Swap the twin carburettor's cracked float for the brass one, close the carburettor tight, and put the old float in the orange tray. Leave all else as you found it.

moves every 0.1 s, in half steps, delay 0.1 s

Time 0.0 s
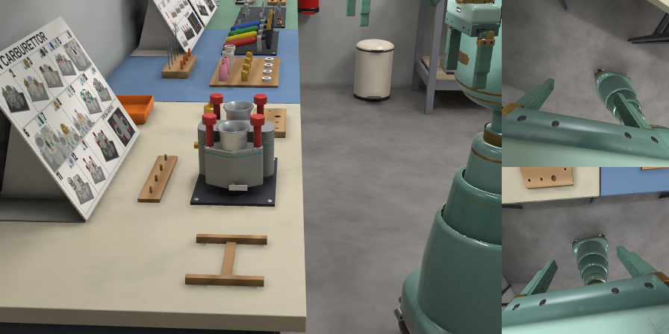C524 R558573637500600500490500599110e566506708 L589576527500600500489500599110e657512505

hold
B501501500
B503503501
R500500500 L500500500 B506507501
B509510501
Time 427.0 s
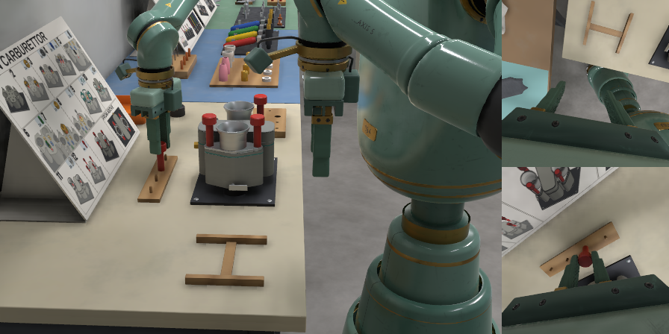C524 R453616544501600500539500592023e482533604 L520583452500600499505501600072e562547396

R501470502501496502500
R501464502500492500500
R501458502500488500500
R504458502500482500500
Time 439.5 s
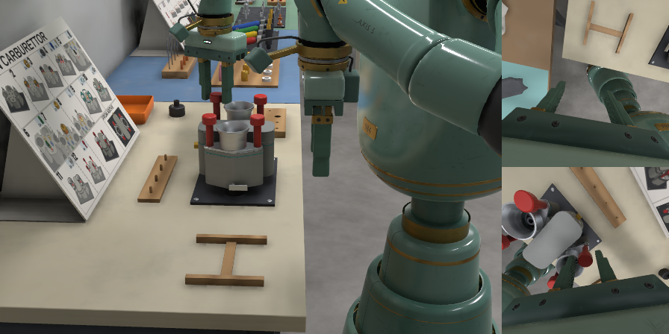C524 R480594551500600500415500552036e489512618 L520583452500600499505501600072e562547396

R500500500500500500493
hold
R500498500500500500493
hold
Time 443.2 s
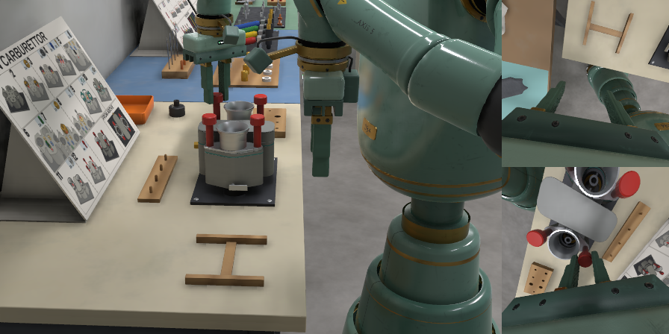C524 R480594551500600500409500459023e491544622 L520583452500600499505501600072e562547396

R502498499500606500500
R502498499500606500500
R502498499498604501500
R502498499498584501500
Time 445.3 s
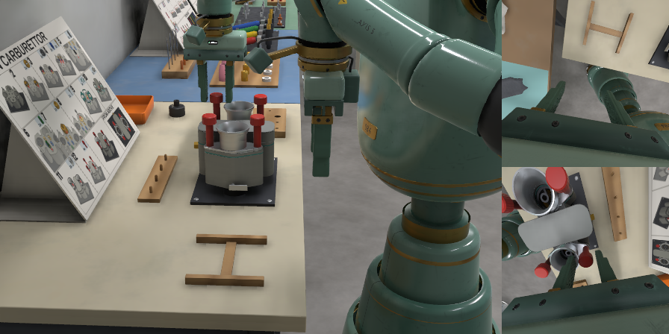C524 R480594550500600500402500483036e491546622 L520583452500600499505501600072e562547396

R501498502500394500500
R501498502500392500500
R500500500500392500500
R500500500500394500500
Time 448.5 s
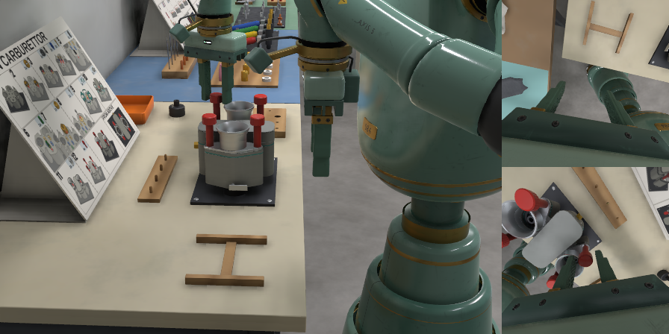C524 R480594551500600500415500552036e489513618 L520583452500600499505501600072e562547396

hold
R502500499500500500493
hold
R503500500500500500493
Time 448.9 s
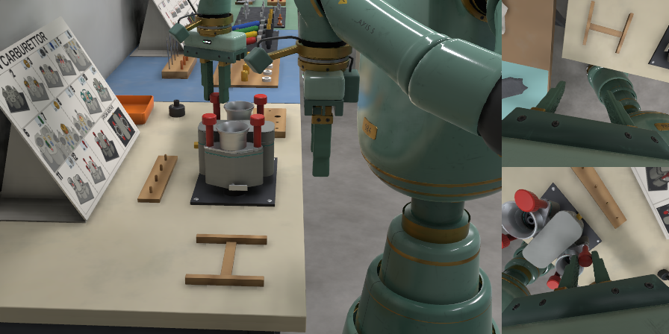C524 R480594551500600500415500552024e489513618 L520583452500600499506501600072e562547396

hold
hold
hold
R502500499500522500500
R502500499500548500500
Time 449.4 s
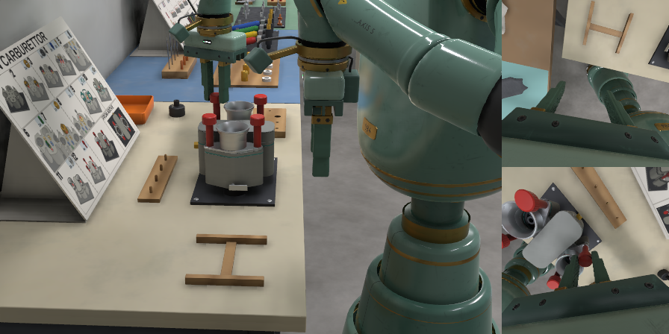C524 R480594551500600500418500558023e489513618 L520583452500600499505501600072e562547396

R502500499500576500500
R503500500500596500500
R501500502500606500500
R501500502500608500500
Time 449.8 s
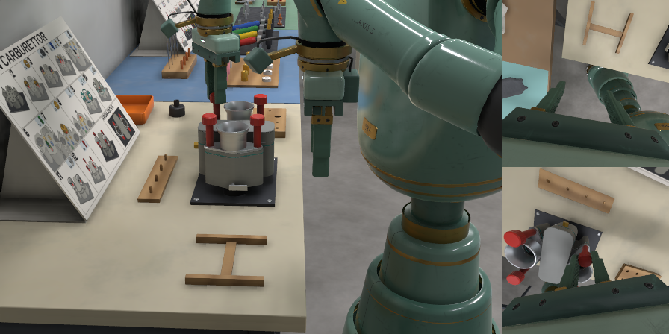C524 R480594551500600500482500598023e489517619 L520583452500600499505501600072e562547396

R501500502500608500500
R500500500500606500500
R500500500500606500500
R500500500500608500500
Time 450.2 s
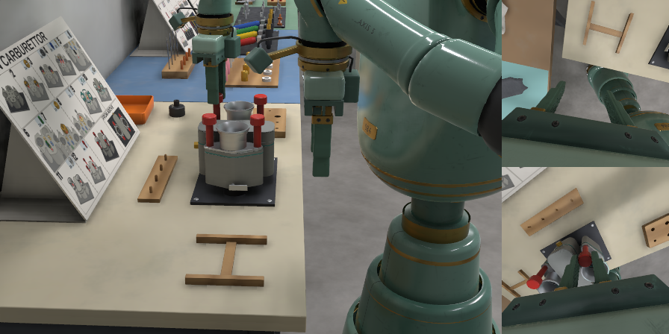C524 R480594551500600500559500581023e489521620 L520583452500600499505501600072e562547396

R501500502500608500500e501514504
R501500502500608500500
R501500502500608500500
R501500502500606500500
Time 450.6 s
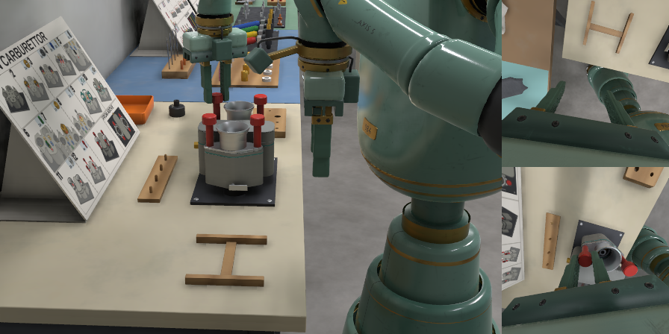C524 R480594550500600500597500523023e489525621 L520583452500600499505501600072e562547396

R501500502500606500500
R503500500500608500500
R503500500500608500500
R503500500500608500500
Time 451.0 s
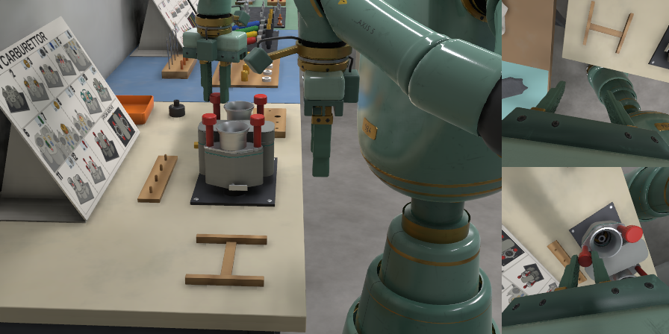C524 R480594550500600500583500445023e489529622 L520583452500600499505501600072e562547396

R503500500500608500500
R503502500500606500500
R503502500500606500500
R503502500500608500500
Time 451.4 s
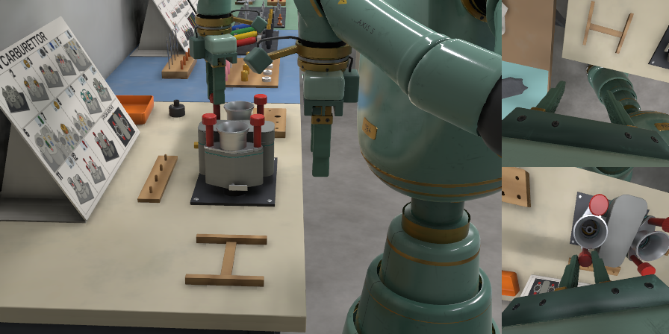C524 R480594550500600500517500402023e490535622 L520583452500600499505501600072e562547396

R503502500500608500500
R503500500500606500500
R503500500500606500500
R503500500500606500500
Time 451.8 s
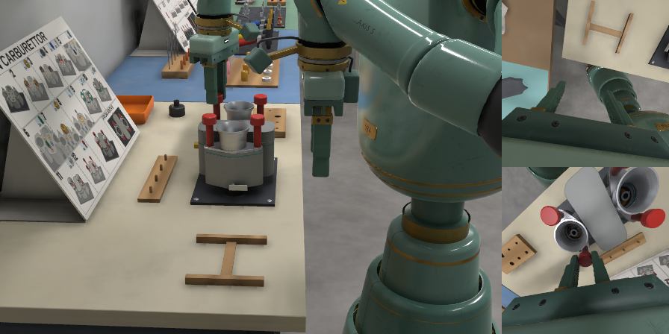C524 R480594550500600500440500420023e490540622 L520583452500600499505501600072e562547396

R503500500500608500500
R503500500500608500500
R503500500500606500500
R503500500498606501500
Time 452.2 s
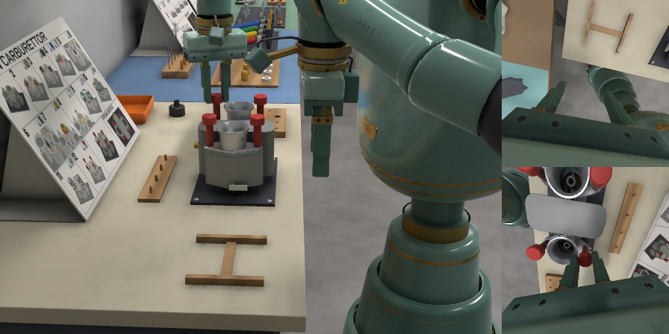C524 R480594551500600501401500488023e491546622 L520583452500600499505501600072e562547396

R503500500498608501500
R503500500497604500500
R503500500499584498500
R503500500500560500500
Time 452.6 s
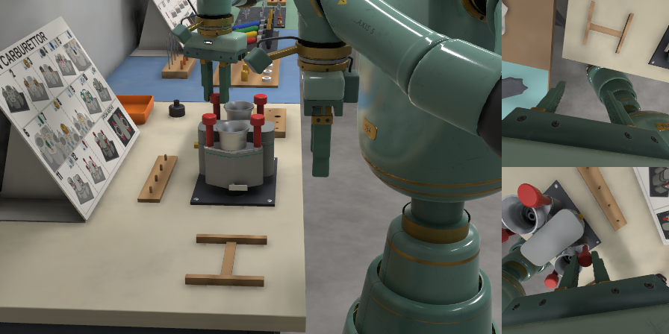C524 R480594551500600500419500558023e493552621 L520583452500600499505501600072e562547396

R503500500500532500500
hold
R503500500500502500500
hold
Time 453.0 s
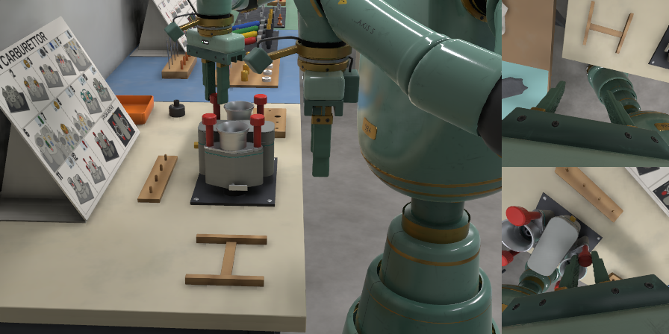C524 R480594551500600500428500570023e493553620 L520583452500600499505501600072e562547396

hold
R503500500500498500514
R503500500500498500513
hold
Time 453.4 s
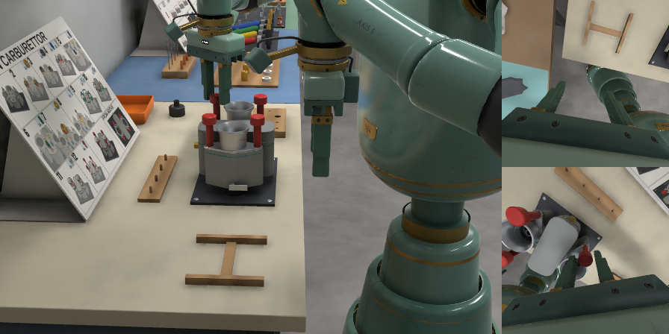C524 R481594551500600500428500570036e493553620 L520583452500600499506501600072e562547396

hold
R500500500500496500500
R500500500500476500500
R500498500500454500500
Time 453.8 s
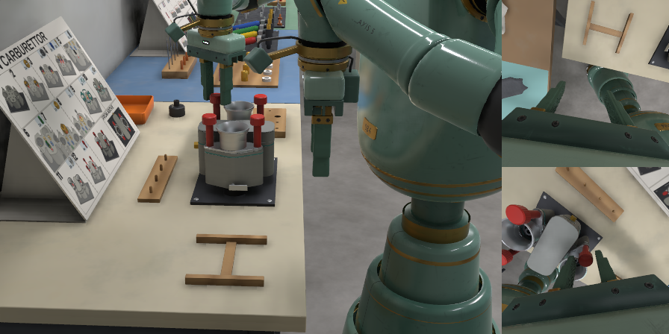C524 R481595551500600500420500560036e493553621 L520583452500600499506501600072e562547396

R500498500500426500500
R500498500500404500500
R500498500500394500500
R501500502500392500500
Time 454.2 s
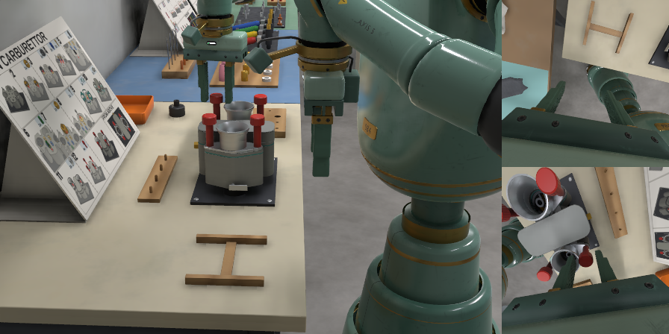C524 R480594551500600501400500503036e492547621 L520583452500600499505501600072e562547396

R501500502500394500500
R500498500500394500500
R500498500500392500500
R500500500500392500500
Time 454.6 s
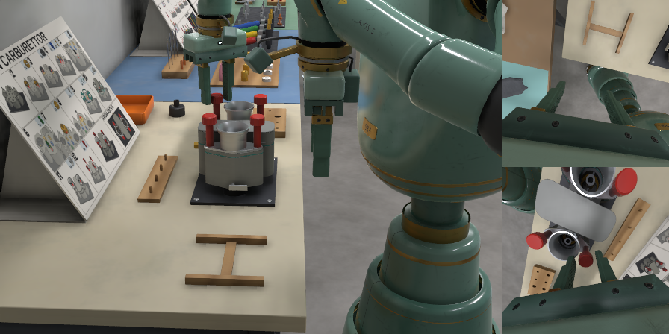C524 R480594551500600500429500429036e490541622 L520583452500600499505501600072e562547396

R501500502500394500500
R501498502500394500500
R500498500500394500500
R500498500500394500500
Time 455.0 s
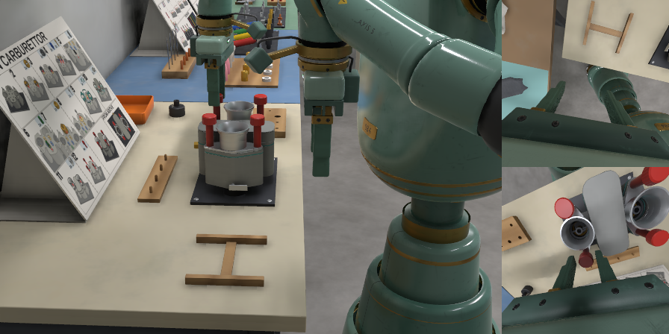C524 R480595551500600500502500400036e490536622 L520583452500600499505501600072e562547396

R500498500500392500500
R500498500500392500500
R502500499500394500500
R502500499500394500500
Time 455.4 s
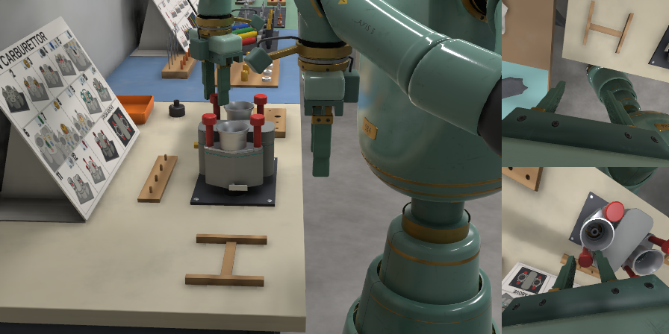C524 R480595550500600500574500433036e489531622 L520583452500600499505501600072e562547396

R500498500500392500500
R500498500499392498500
R500498500499394498500
R501498502500394500500
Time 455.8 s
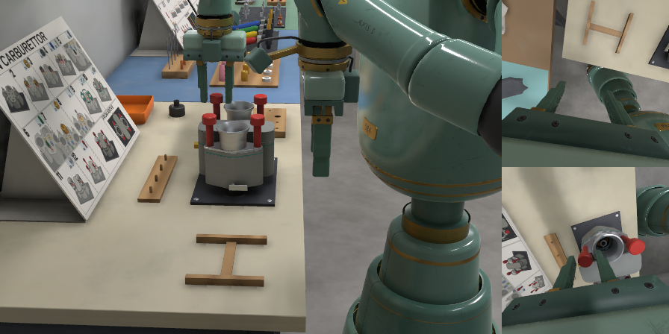C524 R480594550500600499600500508036e489526621 L520583452500600499505501600072e562547396

R503498500500392500500
R502500499500392500500
R500500500500394500500
R500498500500394500500
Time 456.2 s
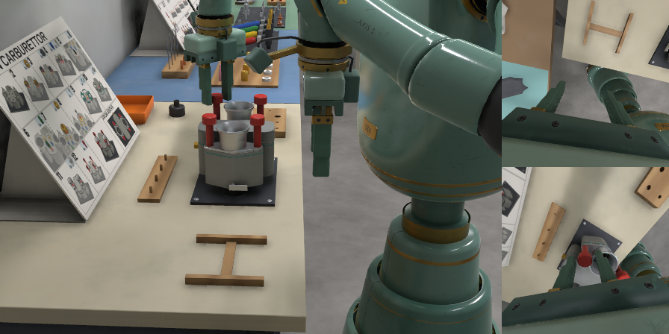C524 R480595551500600500563500578036e489522620 L520583452500600499505501600072e562547396

R501498502500392500500
R501498502500392500500
R502498499500394500500
R502500499500394500500
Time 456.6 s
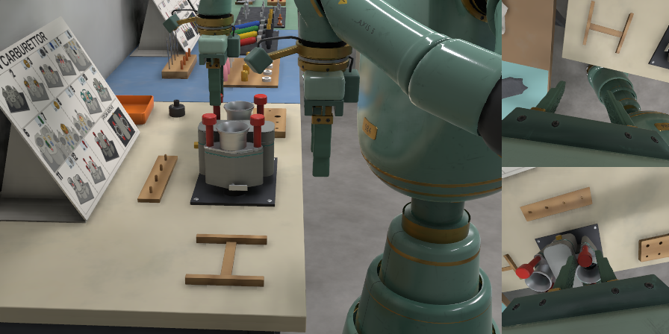C524 R480594551500600500487500599036e489517619 L520583452500600499505501600072e562547396

R500500500500392500500
R500498500500396500500
R501498502500416500500
R501500502500440500500
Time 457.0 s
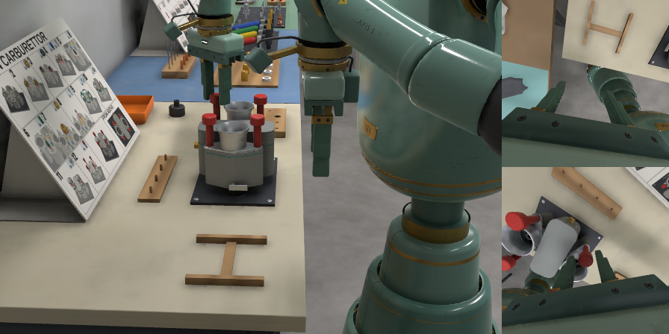C524 R480594551500600500423500564036e489514618 L520583452500600499505501600072e562547396

R500500500500468500500
R500500500
hold
R503500500500500500493
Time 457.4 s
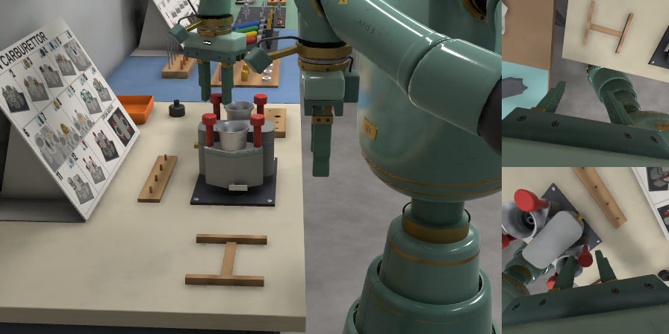C524 R480594551500600500415500552036e489513618 L520583452500600499505501600072e562547396

hold
R500500500500500500493
hold
R502498499500500500493
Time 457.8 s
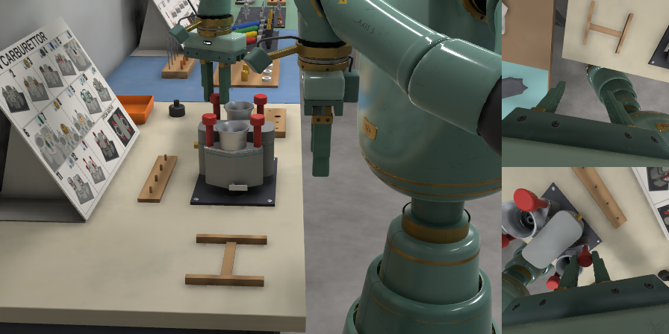C524 R480595551500600500415500552024e489513618 L520583452500600499506501600072e562547396

hold
R502498499500500500493
R502498499500500500504
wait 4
R502498499501522502500
R502500499501548502500
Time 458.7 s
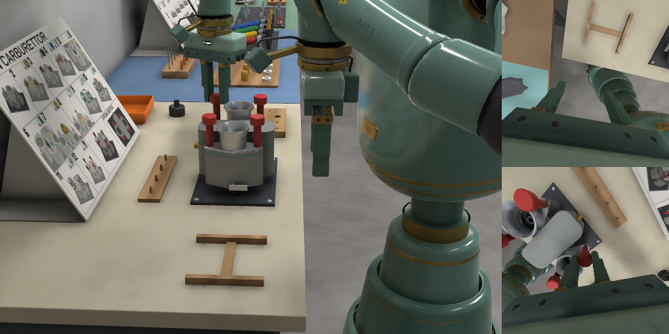C524 R480595551500600500421500562023e489514618 L520583452500600499505501600072e562547396

R502498499500572500500
R502498499500592500500
R502498499500600500500
R503498500500600500500
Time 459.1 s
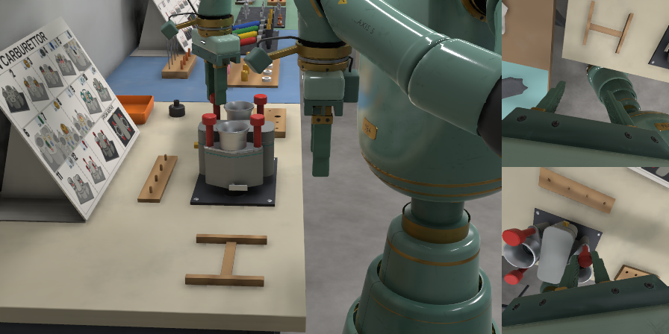C524 R480595551500600500469500595023e488517619 L520583452500600499505501600072e562547396

R501498502500600500500
R501500502500602500500
R501500502500602500500
R501500502500600500500
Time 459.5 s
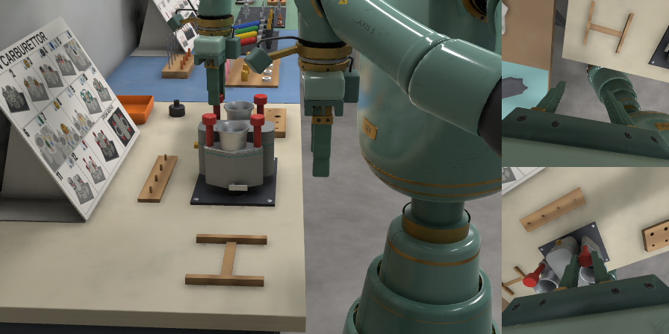C524 R481595551500600500543500590023e488521620 L520583452500600499505501600072e562547396

R501500502500600500500
R501500502500602500500
R501500502500602500500
R501500502500600500500
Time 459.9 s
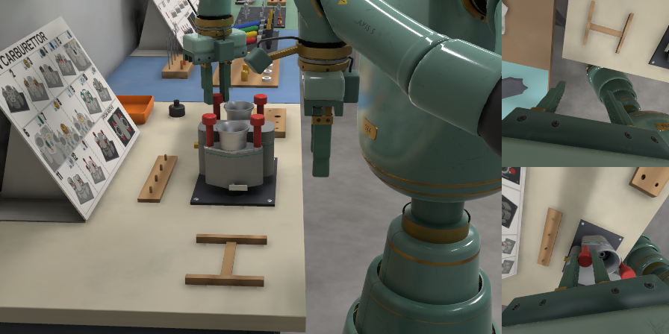C524 R480595550500600500596500526023e489525621 L520583452500600499505501600072e562547396

R501500502500600500500
R502500503500600500500
R502500503500600500500
R502500503500600500500e502514503
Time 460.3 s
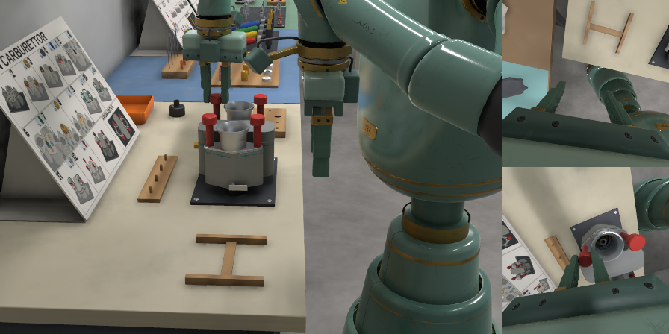C524 R480595550500600500592500461023e489530622 L520584452500600499505501600072e562547396

R502500503500602500500
R502500503500602500500
R504500502500600500500
R503498500500600500500
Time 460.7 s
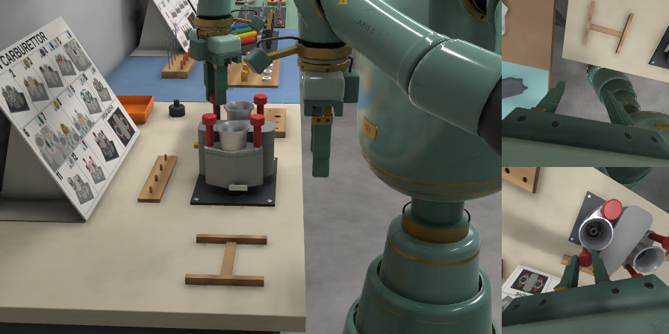C524 R480595550500600500540500408023e490534622 L520584452500600499505501600072e562547396

R503498500500600500500
R503498500500600500500
R503498500500600500500
R503498500500600500500
